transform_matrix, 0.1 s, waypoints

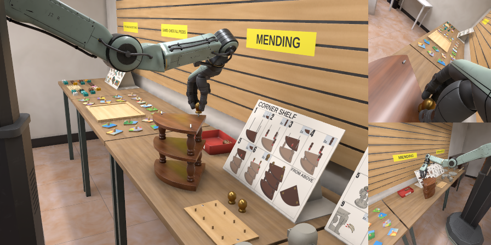R 379 -608 261, 0 0 -100, 95 30 0, 20, tips 19 36 149, 31 74 150, 8 77 150, -13 51 70. Base. Camera -854 -305 576, 94 -19 -29, -20 -98 0
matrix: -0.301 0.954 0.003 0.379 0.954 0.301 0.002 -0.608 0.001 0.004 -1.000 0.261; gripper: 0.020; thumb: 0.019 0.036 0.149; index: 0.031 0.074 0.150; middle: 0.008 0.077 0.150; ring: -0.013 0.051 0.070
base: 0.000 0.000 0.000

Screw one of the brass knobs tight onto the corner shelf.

matrix: -0.298 0.955 -0.003 0.379 0.955 0.298 0.002 -0.608 0.003 -0.002 -1.000 0.260; gripper: 0.006; thumb: 0.019 0.041 0.148; index: 0.031 0.071 0.149; middle: 0.008 0.073 0.149
base: -0.001 0.000 0.000
